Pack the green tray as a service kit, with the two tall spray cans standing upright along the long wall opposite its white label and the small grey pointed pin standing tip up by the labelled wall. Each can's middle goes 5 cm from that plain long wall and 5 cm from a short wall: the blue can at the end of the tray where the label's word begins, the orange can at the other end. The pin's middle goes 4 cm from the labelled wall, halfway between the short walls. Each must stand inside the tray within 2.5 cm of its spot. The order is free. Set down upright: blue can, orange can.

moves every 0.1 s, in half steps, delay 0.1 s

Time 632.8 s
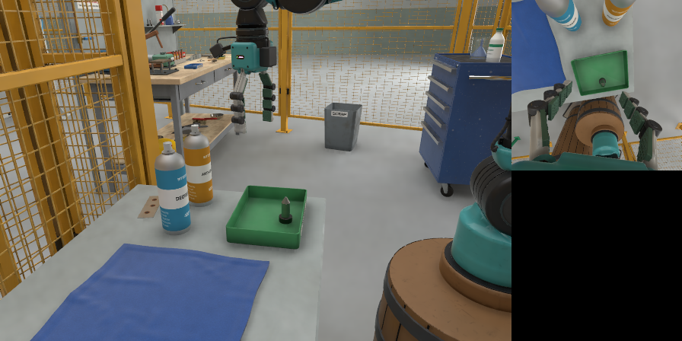C523 R499550442501600500558499582093

R418488491500522502506
R416494491500524502500
R417498489500524502500
R416498491500522502500
R420498494500522502500
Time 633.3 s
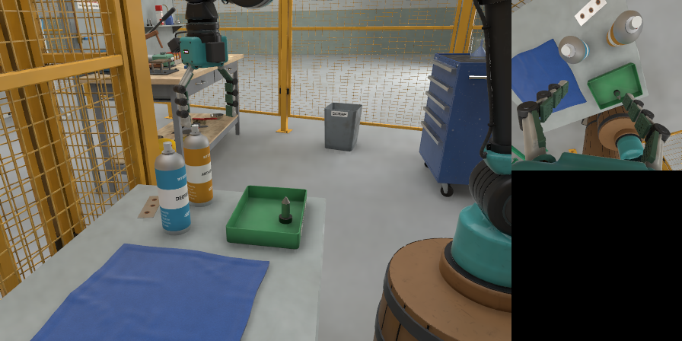C523 R476548439501600500575500567102

R426500493500518502500
R435502491500514502500
R449514491
R466524495
R484524497
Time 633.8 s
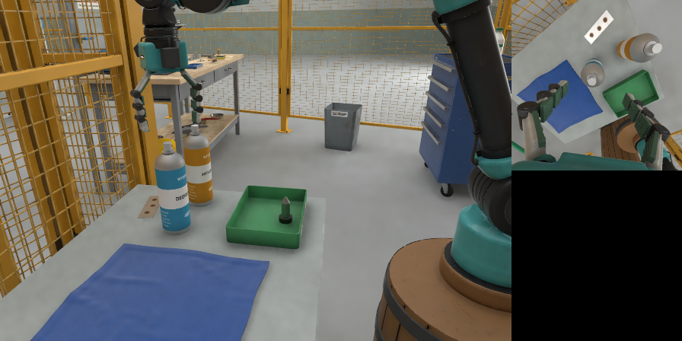C523 R457551437500600500583500556102

R498520498
R504510499
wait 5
R504496501
hold
hold
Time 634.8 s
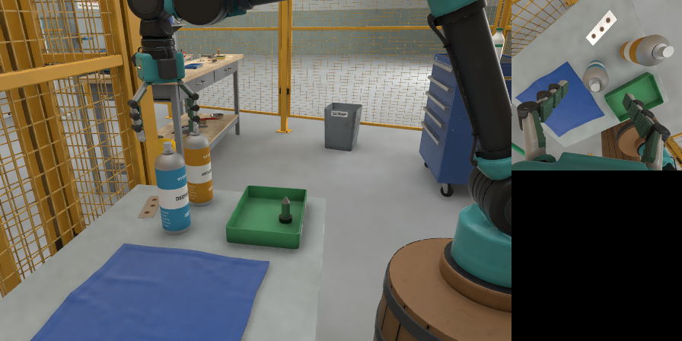C523 R456555437500600500582500557102

hold
R502504498
R502514498
R502526498
R502534498
R500544498
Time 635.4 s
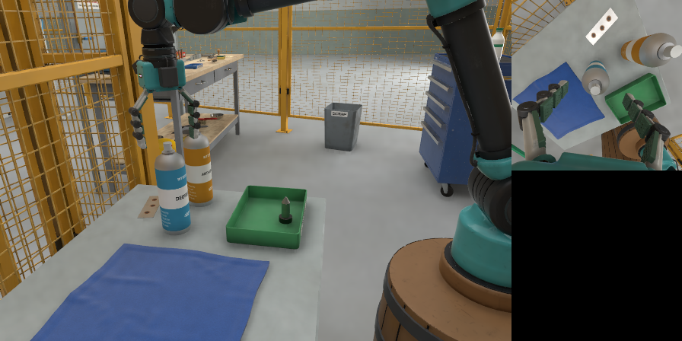C523 R456560437500600500582500557102

R500552498
R502554500
R504552503500502498500
R502546502
R500538500
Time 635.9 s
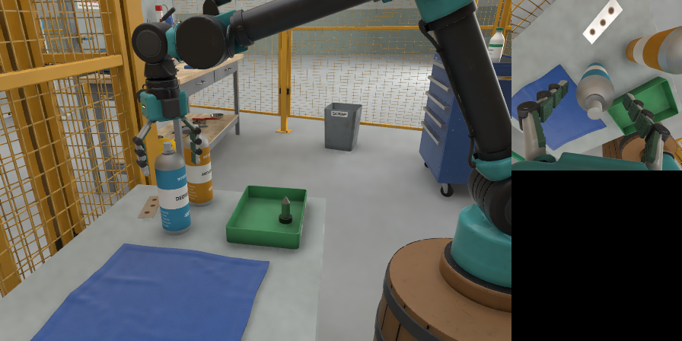C523 R456575437501600500583500556102

R502526500
R504516501
R502508500
hold
hold
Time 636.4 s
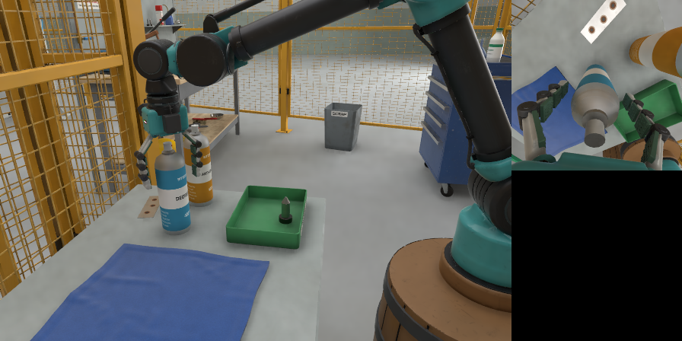C523 R455581437501600500583499556102

hold
R504496501500500502460
R504496501500500502460
R502496500500500500460
hold
R502496498500500500460
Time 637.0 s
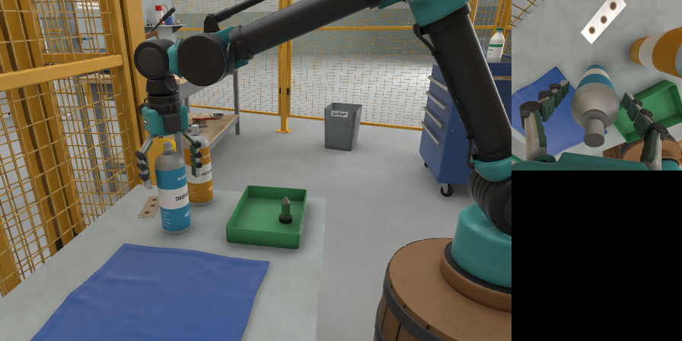C523 R455581437500600500583500556096

R504496499500500500467
hold
hold
hold
hold
R502498500500500500490
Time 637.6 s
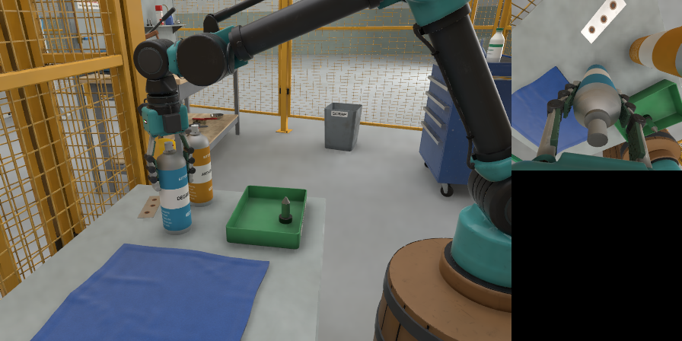C523 R455581437501600500583500556064

hold
hold
R502490500
R500480500
R500468498
